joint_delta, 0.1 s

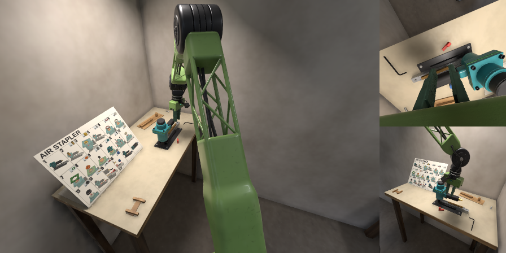R joints 9 38 95 6 52 -53, 860 -107 139, -8 10 -99, -64 76 13, 27. Torso joints 589. Base. Head -23 35. Camera 21 160 707, 75 -32 -57, -39 -92 0

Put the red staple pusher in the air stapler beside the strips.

R507485532539479640500 B500500500
